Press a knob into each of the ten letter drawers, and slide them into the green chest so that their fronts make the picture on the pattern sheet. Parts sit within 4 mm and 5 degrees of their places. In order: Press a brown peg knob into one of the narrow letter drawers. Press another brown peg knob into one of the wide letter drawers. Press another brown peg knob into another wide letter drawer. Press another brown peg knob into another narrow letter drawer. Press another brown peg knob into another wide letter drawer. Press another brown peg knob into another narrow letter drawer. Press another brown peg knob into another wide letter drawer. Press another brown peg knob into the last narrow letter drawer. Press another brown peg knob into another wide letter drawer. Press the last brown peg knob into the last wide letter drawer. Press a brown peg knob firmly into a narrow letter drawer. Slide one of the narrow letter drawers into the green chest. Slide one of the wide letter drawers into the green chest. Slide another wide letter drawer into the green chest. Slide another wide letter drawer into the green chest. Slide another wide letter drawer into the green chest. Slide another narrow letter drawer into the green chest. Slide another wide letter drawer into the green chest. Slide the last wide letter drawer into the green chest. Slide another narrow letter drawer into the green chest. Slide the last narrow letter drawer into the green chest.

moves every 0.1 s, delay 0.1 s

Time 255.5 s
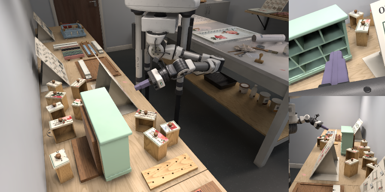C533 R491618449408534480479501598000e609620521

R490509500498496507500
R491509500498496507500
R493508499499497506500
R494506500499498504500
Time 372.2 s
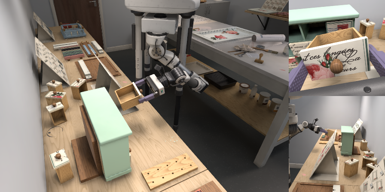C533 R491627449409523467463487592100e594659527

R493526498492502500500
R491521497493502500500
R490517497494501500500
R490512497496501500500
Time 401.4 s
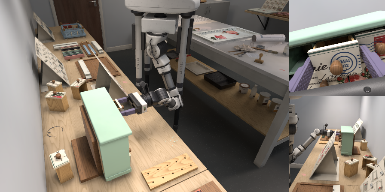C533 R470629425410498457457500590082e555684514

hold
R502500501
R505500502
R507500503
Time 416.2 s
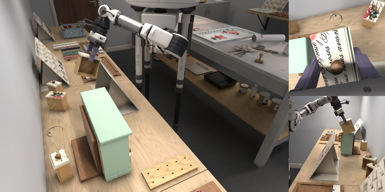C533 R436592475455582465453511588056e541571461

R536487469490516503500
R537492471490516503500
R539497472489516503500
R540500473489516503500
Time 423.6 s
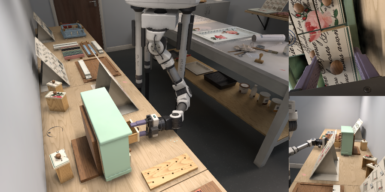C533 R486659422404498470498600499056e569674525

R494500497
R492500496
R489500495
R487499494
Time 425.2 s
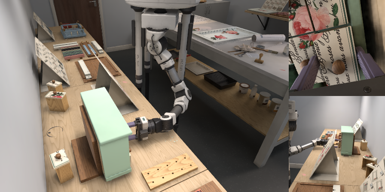C533 R473658416405499470499600500066e566672515

hold
hold
R502501501
R504501502
R507501503
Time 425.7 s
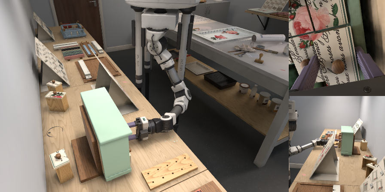C533 R474659416405499470499600500064e566673516

R509500504
R510500505
R509500504
R507500504e504499505
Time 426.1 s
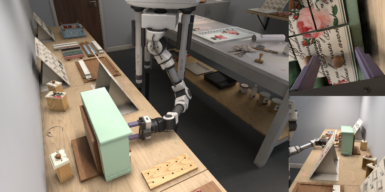C533 R477659417405499470499600499064e567673518

R506500503
hold
hold
hold
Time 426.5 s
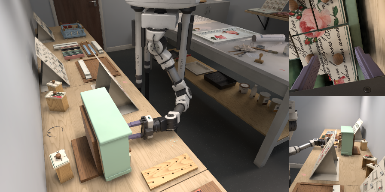C533 R479659419405499470499600499064e568673520

R500500500500500500474
hold
hold
hold
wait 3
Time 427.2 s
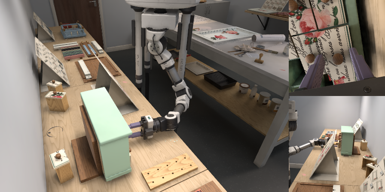C533 R479659419405499470499600499039e568673520

hold
R499500499
R497500498
R495500497
R493500497
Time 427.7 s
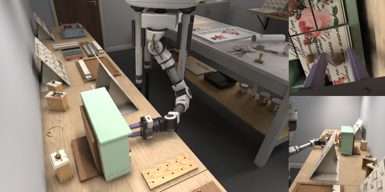C533 R479659418405499470499600499038e568673520

R491500497
R490500496
R490500496
R491500496
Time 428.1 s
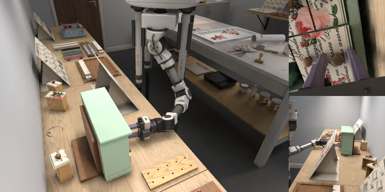C533 R475659417405499470499600499038e567673517

R493500496
R494499497
R495499498
R497499499
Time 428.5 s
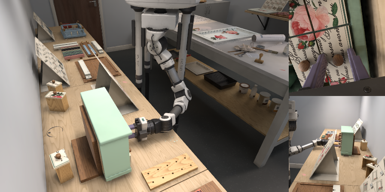C533 R472659415405499470499600500038e566672515

R497499499
hold
hold
R500499501
R504499503
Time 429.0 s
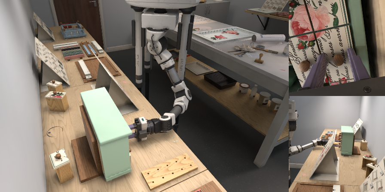C533 R472658415405499470499600500039e566672514

R512498507
R519495511500501500500
R519484516501504497500
R514473520502508494500
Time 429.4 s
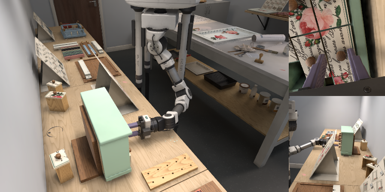C533 R477657419404499471499600500038e568672518

R509462522503511491500
R503456522504513490500
R497452522504513489500e532452468
R493452522504513489500
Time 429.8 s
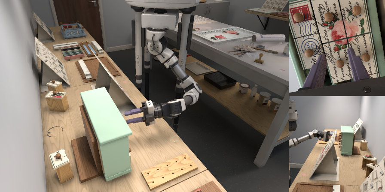C533 R480641427402513486513599504038e580661513

R490453524504513488500
R487455525504513488508
R483457525504513487500
R479460524505512486517
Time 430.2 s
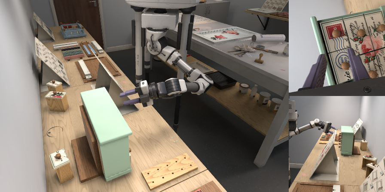C533 R476622437405530505531595505038e589640498

R475464524505511485500e493440461
R472467523505511485519
R468471523504510485500
R464476524504510485509
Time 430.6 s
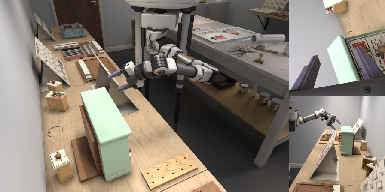C533 R466607447416549522552586505064e586616482

R461483525503509485500
R458488525503508485509e458453470
R454492523502507486500
R451495522501507486508
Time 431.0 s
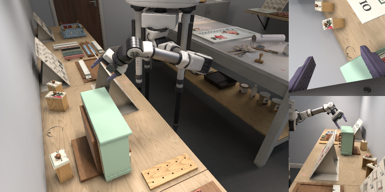C533 R449600458432565534569572501082e571595469

R451501520500506486500
R453505519500505487509e443469486
R455509519498503488500
R455511520497502488511
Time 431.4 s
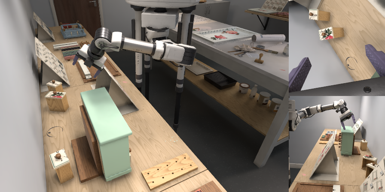C533 R432601465447575539581559495099e548581460

R455512520496502488500
R454515519494502487500
R455517519493501487500
R456518520491500488500
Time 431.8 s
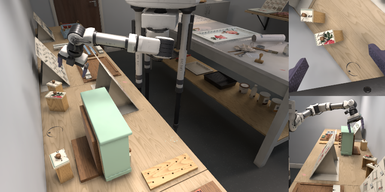C533 R411607474466587535591540489110e523572459

R458520519490499488500e439491513
R458522518489499488500e437499516
R459525519488499488500
R460527519487498488500
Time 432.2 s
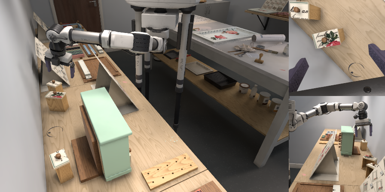C533 R393616482482596522596522485110e497568465

R463530516487498489500
R468534512489498491500
R477538508492499493500
R487538505494499495500
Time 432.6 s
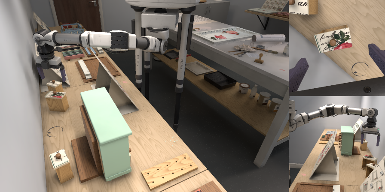C533 R379628489496600506599505485110e473570476

R494534502
R498529501
R499523500499500500500
R499518499
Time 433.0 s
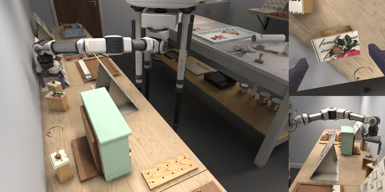C533 R376642490499600502599501486110e466576479

R499511500
R500506500
R501502501
R501501500
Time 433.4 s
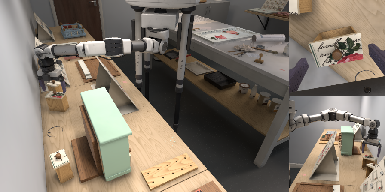C533 R376646490500600501599501486110e466578479

hold
hold
R499502500
R499505500
R499508500
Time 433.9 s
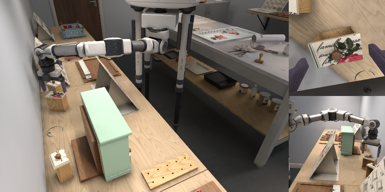C533 R376646490500600501599501486110e466578479

R499510500
R499512500
R500513500500501500500
R500512500
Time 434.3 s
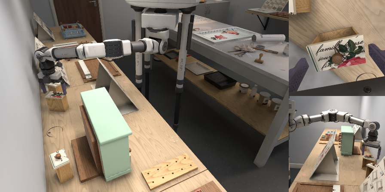C533 R376650490500600501599500486110e465581479

R499510500
R499508500
R500507499
R501505499
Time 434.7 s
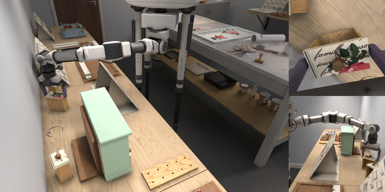C533 R376655490500600501599500485110e465583479

hold
R500501500
R500500500500500500460
R500500500500500500460
R500500500500500500460
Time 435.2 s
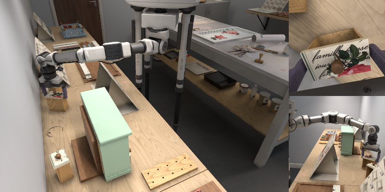C533 R376656489500600501599500485110e465584479

hold
R500500500500500500460
R500500500500500500490
R500500500500500500490
R500500500500500500490
hold
R500499500
R499497501
R499495500
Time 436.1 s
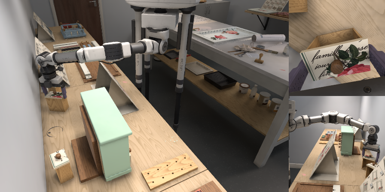C533 R376656489500600501599500485100e465583479

R500493500
R500491499
R500489500
R499489500
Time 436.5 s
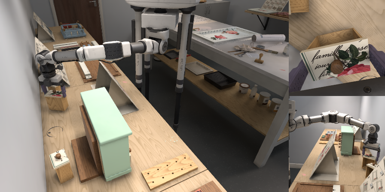C533 R376654489500600501599501485100e465582479

R499489500
R499490500
R500490500
R501490500
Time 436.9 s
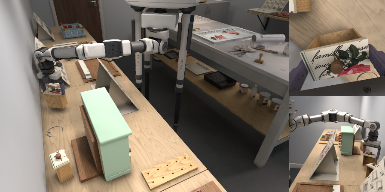C533 R375649489500600501599501485100e465580479

R501491499
R501495499
hold
hold
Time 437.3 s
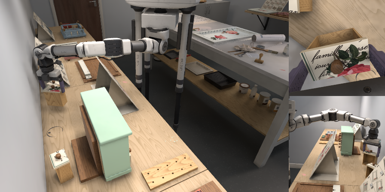C533 R376646489500600501599500485100e465579479

hold
R500497501
R501494501
R503489500501499501500
R506485497503498502500
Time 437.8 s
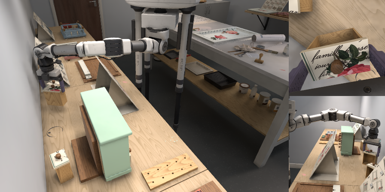C533 R376645489500600501599500485100e466578479

R511481494504497503500
R517479492505495504500
R523477490507493506500
R527475488508492507500
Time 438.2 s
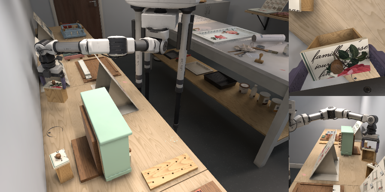C533 R380638487495600506599505489100e473575475

R532473485510491508500e552488477
R537471484511490509500
R540470483512488510500
R541470483513488510500
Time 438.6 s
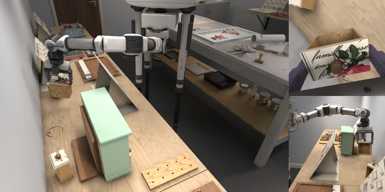C533 R393627481482597517598517504100e493570465

R541471482513488510500
R541473481512488510500
R543474481512488510500
R544475481512488510500
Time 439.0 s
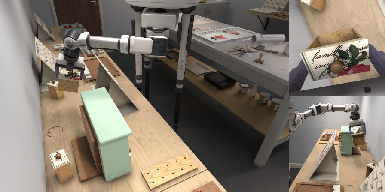C533 R409615474464589529593529524100e520571459

R545477480512488510500
R545479480511488510500e561517509
R544480480511488510500
R543480480511488510500
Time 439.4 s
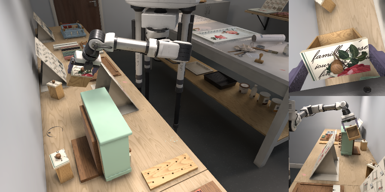C533 R428605466447577535581536545100e546577461

R543481480511487510500
R544484479511487510500e549522521
R545487479511487510500
R546490478510487510500
